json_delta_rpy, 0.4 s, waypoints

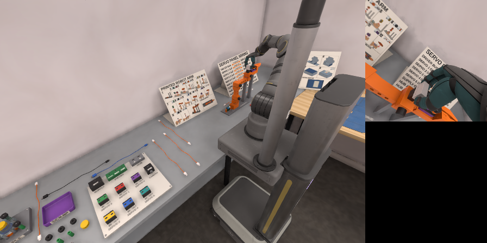R 428 -421 292, 6 1 -100, 98 -17 5, 25, tips 13 19 104, 20 59 106, 5 53 105. Base. Camera -233 646 785, 65 -43 -62, -62 -78 -11

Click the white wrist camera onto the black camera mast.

{"arm": {"position": {"x": 0.3, "y": -0.1, "z": -0.1}, "grip": 0.56, "thumb": {"thumb_x": -0.1, "thumb_y": -8.4, "thumb_z": 0.0}, "index": {"index_x": 0.1, "index_y": 8.6, "index_z": -1.0}, "middle": {"middle_x": 0.0, "middle_y": 16.7, "middle_z": 0.0}}, "base": {"forward": 0.0, "left": -0.1, "turn_left": 0.0}}
